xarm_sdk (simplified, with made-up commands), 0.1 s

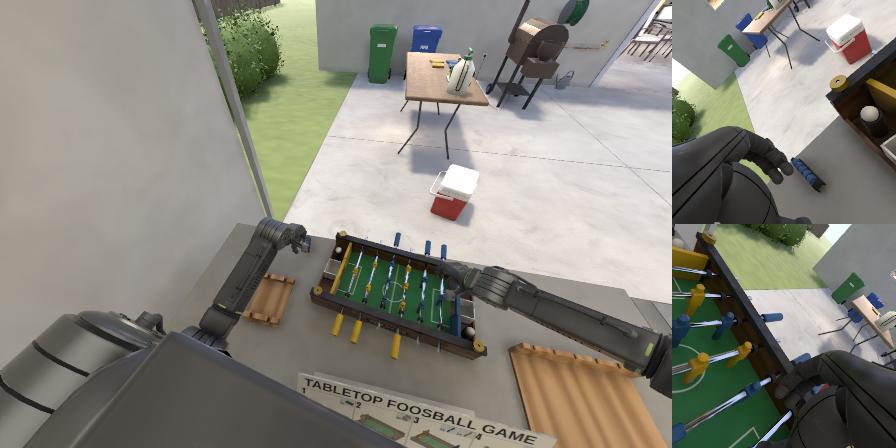R 529 -154 133, 1 -1 -100, 91 41 1, 39, tips 13 14 104, 20 66 105, 5 66 106, -8 34 56, -18 33 50. L 500 307 135, 1 1 -100, -99 -13 -1, 39, tips 13 -14 104, 20 -65 105, 5 -65 105, -8 -34 55, -18 -33 50. Base. Camera 127 28 747, 62 24 -75, 36 -93 0
right.set_servo_cartesian([528.5, -154.4, 132.8, 179.7, 0.5, 114.0])
right.set_gripper_position(415)
right.move_thumb(12.8, 13.8, 104.4)
right.move_index(20.3, 65.6, 105.1)
right.move_middle(5.1, 65.7, 105.7)
right.move_ring(-8.3, 33.7, 55.8)
right.move_little(-17.9, 32.8, 50.4)
left.set_servo_cartesian([499.5, 307.3, 134.6, -179.5, 0.7, -82.5])
left.set_gripper_position(408)
left.move_thumb(12.7, -13.7, 103.9)
left.move_index(19.6, -64.8, 105.1)
left.move_middle(5.2, -65.1, 104.8)
left.move_ring(-8.1, -34.2, 55.4)
left.move_little(-17.9, -32.5, 50.2)
base.move(0.0, 0.0, 0.0)

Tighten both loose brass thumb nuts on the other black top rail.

right.set_servo_cartesian([465.6, -211.6, 133.2, 180.1, -0.1, 128.5])
right.set_gripper_position(420)
right.move_thumb(12.8, 13.4, 104.4)
right.move_index(20.5, 65.9, 105.1)
right.move_middle(5.1, 65.8, 105.8)
right.move_ring(-8.3, 33.7, 55.9)
right.move_little(-17.8, 32.8, 50.6)
left.set_servo_cartesian([440.3, 245.9, 134.2, -179.9, 0.0, -96.5])
left.set_gripper_position(421)
left.move_thumb(12.8, -12.5, 103.9)
left.move_index(19.7, -65.2, 105.1)
left.move_middle(5.1, -65.5, 104.7)
left.move_ring(-8.1, -34.2, 55.6)
left.move_little(-17.7, -32.5, 50.4)
base.move(0.0, -0.1, 0.0)
